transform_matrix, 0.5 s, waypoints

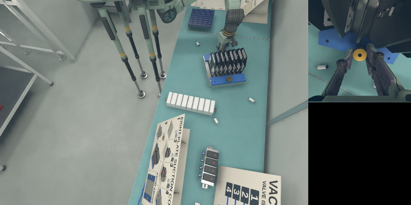R 582 -246 79, 0 0 -100, -90 -44 1, 28. Base. Camera 326 -969 947, -15 37 -91, 99 8 -13
matrix: 0.444 -0.896 -0.004 0.582 -0.896 -0.444 -0.005 -0.246 0.002 0.006 -1.000 0.079; gripper: 0.028
base: 0.000 0.000 0.000

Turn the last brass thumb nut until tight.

matrix: -0.522 -0.853 -0.006 0.583 -0.853 0.522 -0.004 -0.245 0.006 0.003 -1.000 0.078; gripper: 0.023
